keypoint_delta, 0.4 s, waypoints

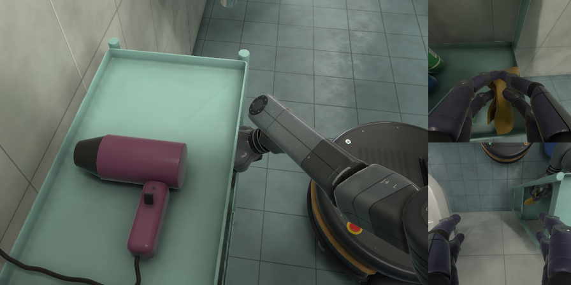R -24 413 801, 0 100 0, -15 0 -99, 151, tips 22 -87 176, 22 87 176, -22 87 176, -22 -87 176. L -33 819 540, -71 69 17, 23 0 97, 0, tips 22 7 176, 22 -7 177, -22 -15 177, -22 14 177. Camera 1356, -1 81 59, 100 1 0

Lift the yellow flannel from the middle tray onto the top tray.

R500500500 L513474498499500500499500500t500490496i500517492m500516494r500483494
